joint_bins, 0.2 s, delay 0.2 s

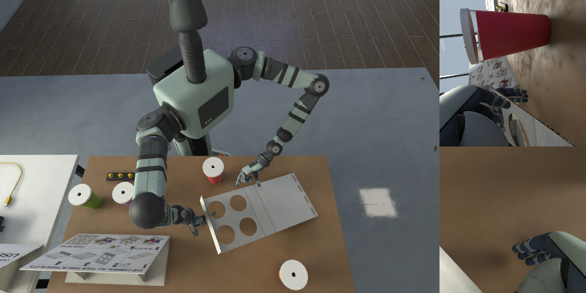R joints 114 33 -18 126 -27 10 70, 323 -255 65, 35 79 -50, -20 -46 -86, 81, tips 13 -10 103, 18 89 104, 3 90 105, -11 90 102. L joints 83 34 47 115 -10 -4 -172, 348 -33 95, 45 -55 -70, 66 73 -15, 60, tips 13 11 103, 12 -89 104, 6 -36 62, -9 -34 55. Torso joints 799. Base. Camera 555 -338 1106, -38 31 -87, 70 72 -5

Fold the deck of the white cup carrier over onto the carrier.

127 127 130 128 129 129 130 255 128 128 128 128 128 128 128 128 128 128 128 128 119 117 117 110 113 123 128 191 128 128 128 128 128 128 128 128 128 128 128 128 128 128 128 128
